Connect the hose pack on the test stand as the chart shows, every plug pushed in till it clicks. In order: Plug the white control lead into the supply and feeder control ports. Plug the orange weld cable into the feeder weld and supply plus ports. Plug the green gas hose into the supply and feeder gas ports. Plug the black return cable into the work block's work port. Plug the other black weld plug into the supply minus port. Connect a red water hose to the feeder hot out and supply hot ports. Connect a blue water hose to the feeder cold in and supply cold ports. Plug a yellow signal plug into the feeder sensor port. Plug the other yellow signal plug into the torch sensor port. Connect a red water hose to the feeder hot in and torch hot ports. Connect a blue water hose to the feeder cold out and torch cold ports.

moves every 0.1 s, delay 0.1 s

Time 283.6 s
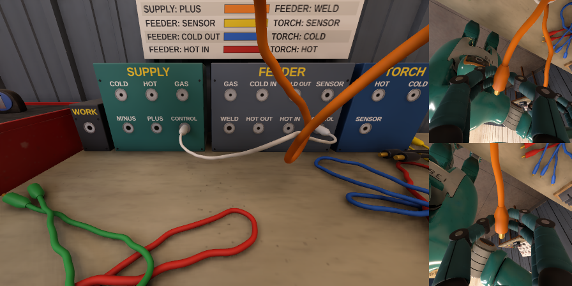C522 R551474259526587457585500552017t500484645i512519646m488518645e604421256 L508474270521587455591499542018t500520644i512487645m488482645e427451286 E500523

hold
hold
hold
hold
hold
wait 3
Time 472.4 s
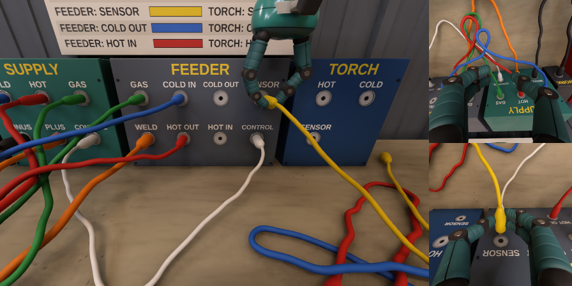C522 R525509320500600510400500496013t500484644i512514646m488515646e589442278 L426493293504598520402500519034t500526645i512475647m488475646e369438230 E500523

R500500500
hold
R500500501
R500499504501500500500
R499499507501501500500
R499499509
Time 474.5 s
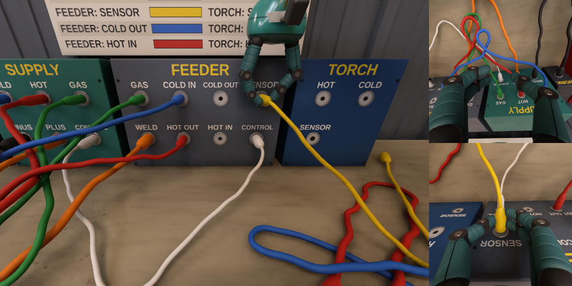C522 R525509328500599511400500496012t500485644i512514646m488514646e586444280 L426493293504598520402500519034t500526645i512475647m488475646e369438230 E500523

R500500513
hold
hold
hold
R500500504
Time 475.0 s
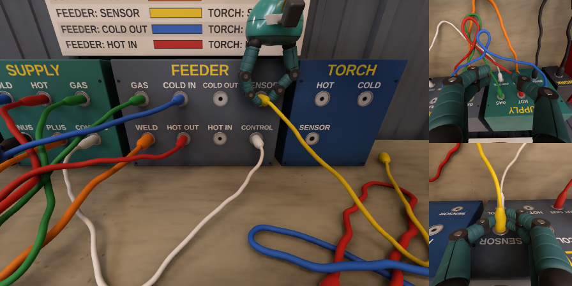C522 R525509329500599510400500496012t500485644i512514646m488514646e585444281 L426493293504598520402500519034t500526645i512475647m488475646e369438231 E500523

R500500500t500523488i500481491m500481491
Rt500508497i500493498m500493498
Rt500499500i500501500m500501500
R500499501t500498500i500502500m500502500
R500497501t500497500i500503500m500503500e499495499
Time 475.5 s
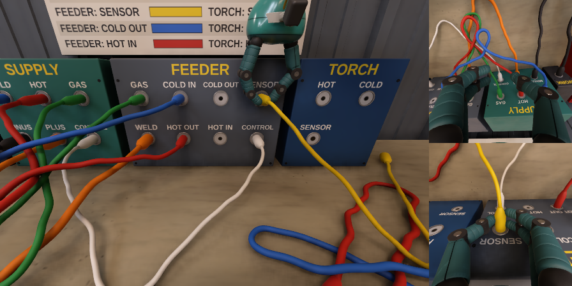C522 R525509329500599511400500497016t500483644i512516647m488516647e586444280 L426493293504598520402500519034t500526645i512475647m488475646e369438230 E500523

R500490498t500497500i500504500m500504500
R502482493t500493501i500509500m500507500
R513480486501503500500i500507500
R527486479501506500500t500496501i500504500
R543497474500509500500
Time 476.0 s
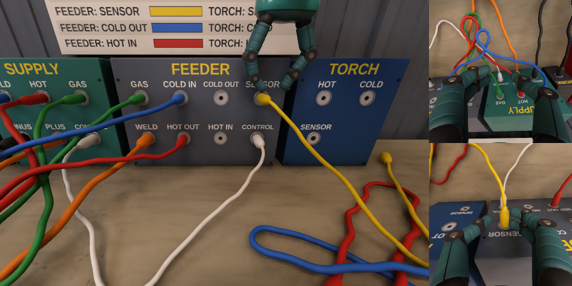C522 R529502324500599512400500500030t500476645i512524647m488523646e589440278 L426493293504598520402500519034t500526645i512475647m488475646e369438230 E500523

R553508472500512500500e547497469
R558514473501514500500e548500464
R559516477501514500500e544504463
R560521489500515500500
R561524502500515499500
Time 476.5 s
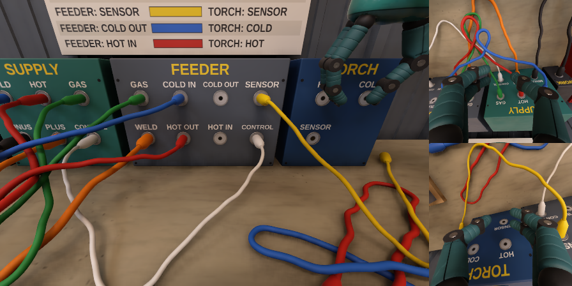C522 R558507311503599514403499523031t500475645i512524647m488524646e613439261 L426493293504598520402500519034t500526645i512475647m488475646e369438230 E500523

R561525511501515499500
R559525515501515499500
R557524521501515499500e509509491
R555523528501514499500e503509500
R551522535501513499500e498513509
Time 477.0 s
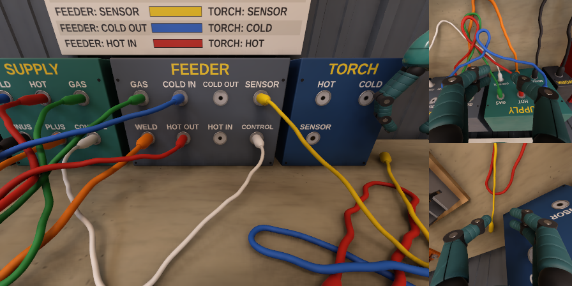C522 R590521319508599514413500549031t500475645i512524647m488524646e624446250 L426493293504598520402500519034t500526645i512475647m488475646e369438230 E500523

R547525536501512499500e494515515
R540524533502509499500
R539523542502509499500m500506501
R486503491494497501500t500501500i500499500m500505501 L502502508 B500500500
Rm500501500
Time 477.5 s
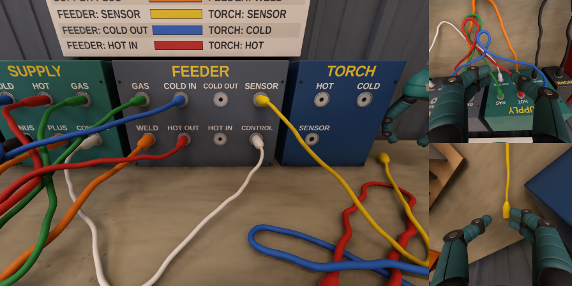C523 R611533333510598514421500561031t500475645i512523647m488523647e622454255 L426493293504598520402500519034t500526645i512475647m488475646e368438230 E500523

Rm500499500
hold
Rm500503500
R501502505500500501500t500499500i500501500m500505500
R508501504502500502500m500507500 L501500501
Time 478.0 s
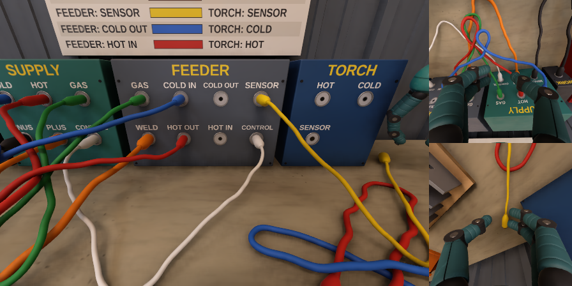C522 R605529325509599513418500557028t500476645i512523647m488519646e625451251 L426493293504598520402500519034t500526645i512475647m488475646e369438230 E500523

R514502504502500504500i500501500
R516504503502500505500
R515506506503500505500m500499500
R510508511503500505500
R505511516502500505500
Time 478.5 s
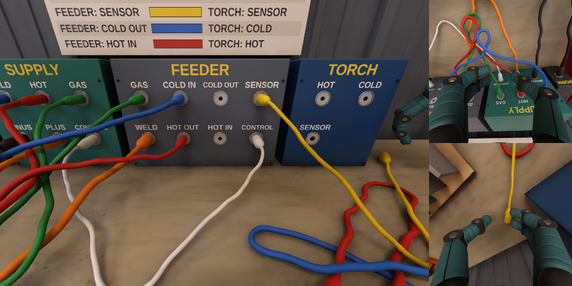C522 R612531327501598519418490557032t500475645i512524647m488525646e627453247 L426493293504598520402500519034t500526645i512475647m488475646e369438230 E500523

R502512519501499504500e493507513
R501511518501499503500
R501510516501500502500
R500507512501500502500
R500504505
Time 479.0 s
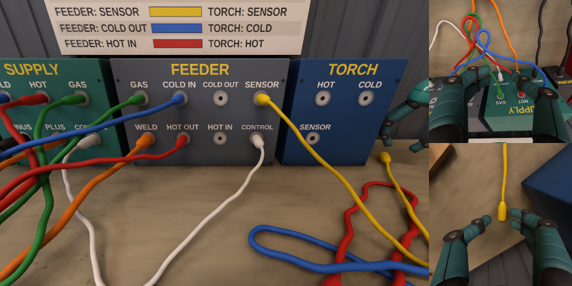C522 R613537337495598520419484556031t500475645i512524647m488524646e624457254 L426493293504598520402500519034t500526645i512475647m488475646e369438230 E500523

hold
hold
R498507502499502497500
R496514505499505495500
R496519505499505496500
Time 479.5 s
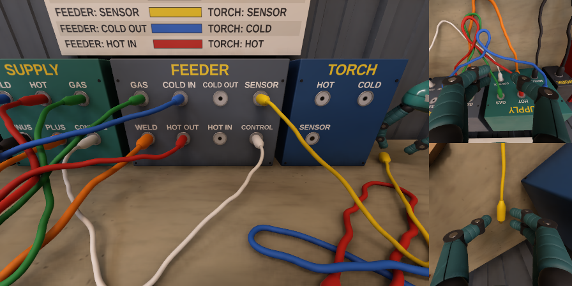C522 R612540338497598520419486557031t500475645i512524647m488524646e623458256 L426493293504598520402500519034t500526645i512475647m488475646e369438230 E500523

R499520504
R501518503500501499500
R501515502
R501509501
hold
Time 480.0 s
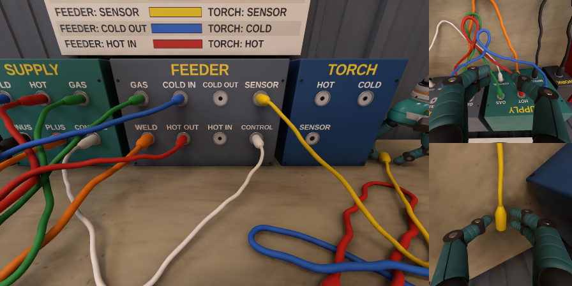C522 R612548340501598519421489561030t500476645i512524647m488524646e620463260 L426493293504598520402500519034t500526645i512475647m488475646e369438230 E500523

Rt500503501i500494500m500496500
hold
Rm500496500
Rt500503501i500494500m500496501
Rt500504501i500494500m500496501
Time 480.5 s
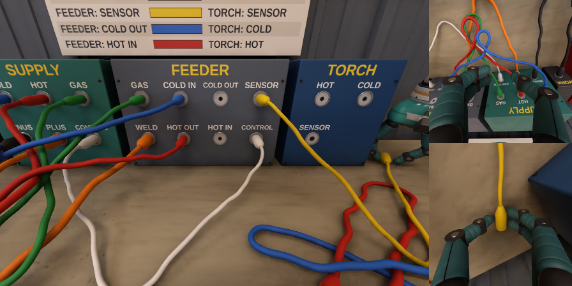C522 R613548340502598519421489561024t500479645i512518647m488520646e620463260 L426493293504598520402500519034t500526645i512475647m488475646e369438230 E500523

Ri500494499m500495500
Rt500504500i500494499m500494499
Rt500499500i500499500m500494500
Rm500495500
Rm500495500
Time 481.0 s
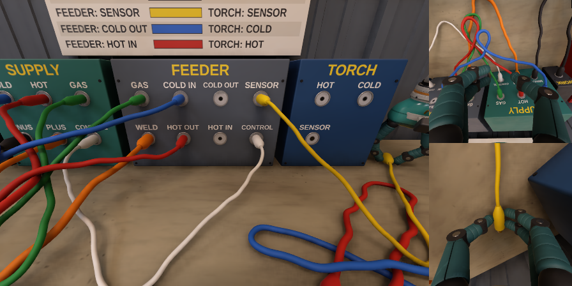C522 R613547340502598519421490561017t500479645i512514647m488514647e620463260 L426493293504598520402500519034t500526645i512475647m488475646e369438230 E500523

Rt500513496i500490496m500492496
Rt500526489i500480491m500483492
Rt500535481i500474486m500477487
hold
Rt500531483
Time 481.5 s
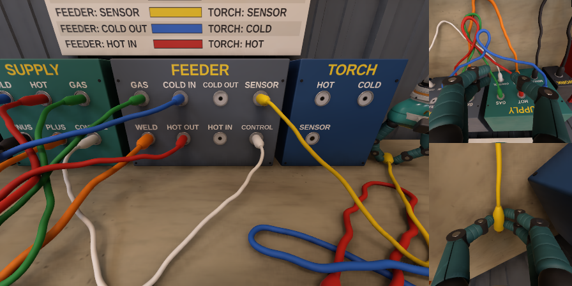C522 R613548340501598519421489561013t500482644i512512646m488511646e620463260 L426493293504598520402500519034t500526645i512475647m488475646e369438230 E500523

Ri500474487
Rm500476487
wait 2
R501496498
R504487494
R507476488500498499500t500528486i500476488m500478489e508482486
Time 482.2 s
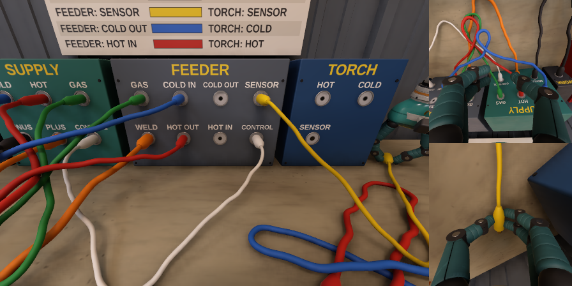C522 R613547339501598519421489561012t500482644i512512646m488511646e621463260 L426493293504598520402500519034t500526645i512475647m488475646e369438230 E500523

R506471479499496497500t500523490i500480491m500482491
R503470470498493495500t500521491i500481491m500483492
R500475464497491494500t500522491
R490475464498488494500t500524489i500480490m500482491
R477478466499486495500t500527487i500478489m500480490
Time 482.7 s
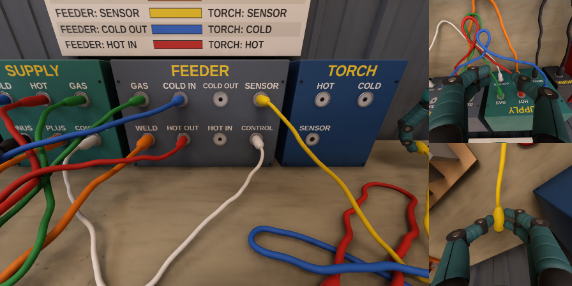C522 R615534327506598518415495553013t500482644i512512646m488511646e627453248 L426493293504598520402500519034t500526645i512475647m488475646e369438230 E500523

R464485472500485497500t500530484i500475487m500478488
R456493480500485499500t500529485i500476488
R452497487499485500500t500523489i500480491m500482491
R451499493499485500500t500522490i500481491m500484492e491496516
R451501498498486500500
